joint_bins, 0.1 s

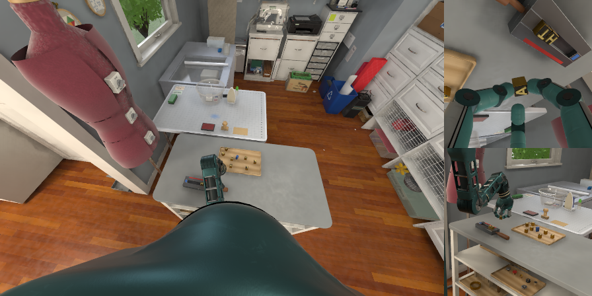R joints -18 5 108 -19 -98 -74, 466 140 841, 31 45 -84, -14 89 43, 23, tips 0 -14 153, 19 11 156, -20 12 152. Torso joints 699. Base. Camera 102 10 1584, 57 8 -82, 14 -99 0

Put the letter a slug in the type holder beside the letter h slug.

124 129 127 124 128 118 14 128 128 128 128 128 128 128 128 128 128 128 128 128
